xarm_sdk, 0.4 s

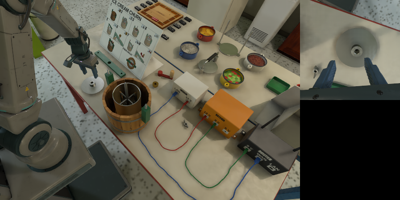R 361 257 116, 1 -1 -100, -49 87 -1, 55. Base. Camera 220 -376 786, 36 41 -84, 79 -61 4
arm.set_servo_cartesian([361.1, 257.3, 115.9, -179.3, 0.3, -150.7])
arm.set_gripper_position(423)
base.move(0.0, 0.0, 0.0)

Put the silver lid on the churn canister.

arm.set_servo_cartesian([357.4, 274.8, 65.7, -179.6, 0.5, -149.8])
